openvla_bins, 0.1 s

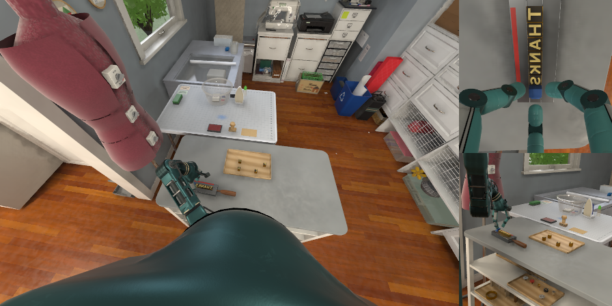R -189 153 802, 0 57 82, -67 61 -43, 27, tips 0 -23 153, 20 11 153, -17 10 153. Base. Camera 1551, 0 -58 -82

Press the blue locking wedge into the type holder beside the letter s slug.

128 128 128 128 128 128 29 128 130 128 125 127 127 130 127 128 128 128 128
